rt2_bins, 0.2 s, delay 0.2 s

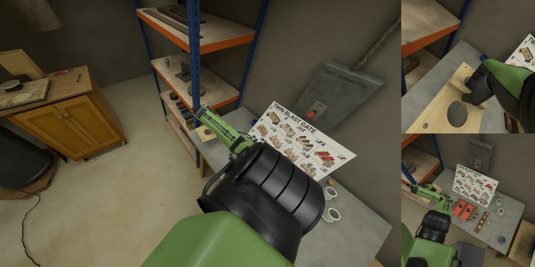R 420 -550 93, 0 -1 -100, -29 -96 1, 10, tips 15 31 125, 18 57 126, 4 56 125, -13 57 120. Base. Head -49 52. Camera 100 -57 763, 41 -47 -78, -75 -66 0

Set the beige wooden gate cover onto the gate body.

0 128 128 130 128 128 128 255 128 128 128 128 128 128 128 128 128 128 128 128 128 128 128 128 128
